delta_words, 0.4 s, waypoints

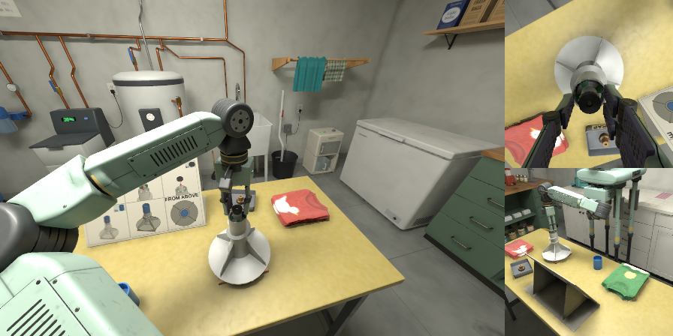R -42 334 347, 0 100 0, -98 0 19, 39. Base. Camera 1366, 0 52 86, 100 0 0

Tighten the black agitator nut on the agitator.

R right 0 ccw 49 B500500500
